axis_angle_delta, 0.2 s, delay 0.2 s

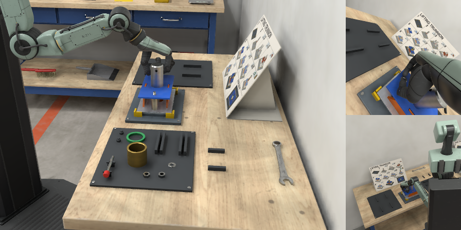R 498 286 940, 10 0 -99, 69 72 7, 6, tips 22 37 129, 24 71 131, 8 53 77, -14 50 69. Base. Camera 1238 -873 1512, -45 76 -47, 86 51 1

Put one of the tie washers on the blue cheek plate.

position: 0.0 0.0 -0.6; rotation: -0.04 0.98 0.22 0.1; gripper: 0.0; thumb: 0.0 0.3 -0.2; index: 0.0 -0.4 -0.2; middle: 0.0 0.0 0.1; ring: 0.0 0.0 0.0
base: 0.0 0.0 0.0
